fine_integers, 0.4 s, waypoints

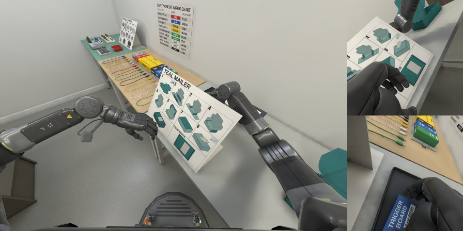R 592 -154 886, -6 13 -99, 90 44 0, 77, tips 15 4 126, 21 95 126, 4 97 125, -12 99 122, -28 99 105. L 342 115 967, 0 -26 -96, 0 96 -26, 38, tips 15 -20 124, 21 -73 125, 4 -73 125, -12 -73 121, -28 -75 109. Base. Camera 91 1 1383, 67 1 -75, 1 -100 0
59182,-15399,88649,-16051,-25608,-1145,7662,1545,413,12589,2096,9454,12598,398,9697,12514,-1232,9919,12180,-2760,9882,10523,34165,11463,96660,-6,-31109,4189,3791,1510,-2012,12409,2066,-7293,12539,424,-7313,12485,-1201,-7333,12122,-2774,-7545,10909,0,0,0

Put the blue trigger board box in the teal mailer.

59125,-15479,87439,-15914,-25673,-1092,9252,1459,-809,12348,2092,9792,12492,394,9805,12561,-1234,9899,12183,-2761,9891,10532,34227,11418,96625,-7,-31115,4173,3792,1541,-2051,12408,2065,-7289,12537,329,-7276,12491,-1193,-7259,12128,-2779,-7480,10924,45,21,0
